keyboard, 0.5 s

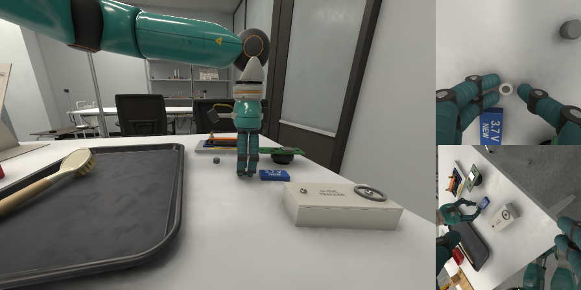R 369 -38 128, -47 77 44, 56 64 -52, 109, tips 0 -64 145, 12 63 146, -12 62 147. L 61 155 336, 0 100 0, 5 0 100, 19, tips 0 19 145, 12 -18 146, -12 -18 147. Base. Head 22 17. Camera 922, 0 29 96, 100 0 0

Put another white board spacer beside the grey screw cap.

L> r8 w1 z5
